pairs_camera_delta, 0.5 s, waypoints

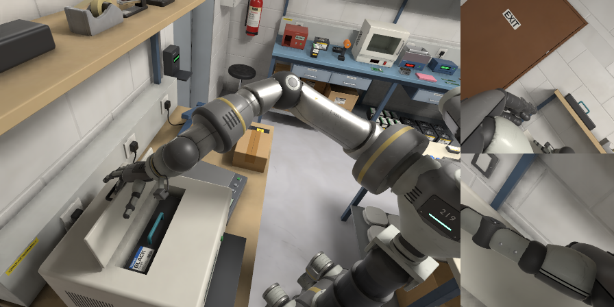R -238 105 639, -23 71 66, -95 -32 1, 79, tips 102 11 43, 17 84 106, 3 121 93, -14 116 88, -30 101 75. L 255 153 281, -51 -67 55, 85 -30 42, 81, tips 13 10 103, 18 -89 104, 3 -89 105, -11 -90 102, -24 -88 86. Camera 1781, 12 -74 -66

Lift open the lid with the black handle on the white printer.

R: position x=+5 y=-23 z=-19 rotation rx=+1.1 ry=-2.2 rz=+3.2 grip=+2 thumb thumb_x=+0 thumb_y=+0 thumb_z=+0 index index_x=+0 index_y=+5 index_z=-2 ring ring_x=+0 ring_y=-1 ring_z=+0 little little_x=+0 little_y=+0 little_z=+0 | L: position x=-1 y=+0 z=+0
